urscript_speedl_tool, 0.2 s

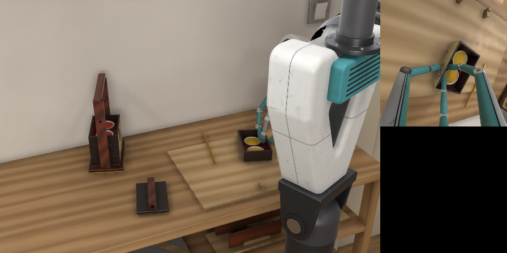R 222 839 1380, -28 93 -25, -95 -30 -3, 22, tips 0 -17 199, 15 9 199, -14 9 199. Base. Camera 878, -1 50 87, 100 1 0

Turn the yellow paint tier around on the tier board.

speedl(in_tool([0.017, 0.002, -0.004, 0.05, -0.23, -0.03]), a=5)
rq_move(222)
set_thumb([0.000, 0.000, 0.000])
set_index([0.000, 0.000, 0.000])
set_middle([0.000, 0.000, 0.000])
set_base([0.000, 0.000, 0.00])
